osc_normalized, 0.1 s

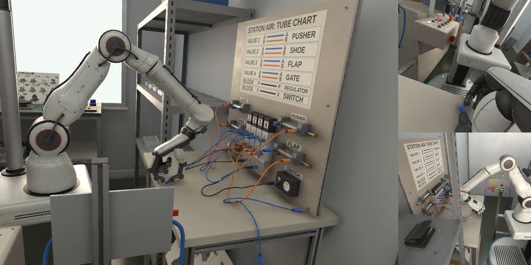R 446 -81 863, -6 -24 -97, -96 28 -1, 5, tips 24 47 154, 25 86 156, 9 62 106, -14 57 94, -30 56 85. Base. Camera 74 -988 1311, 46 85 -24, 88 -46 8

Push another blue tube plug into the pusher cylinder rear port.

[0.001, -0.001, -0.009, 0.000, 0.000, 0.000, 0.92, 0.000, 0.000, 0.000, 0.000, 0.000, 0.000, 0.000, 0.000, 0.000, 0.000, 0.000, 0.000, 0.000, 0.000, 0.000, 0.000, 0.000, 0.000]
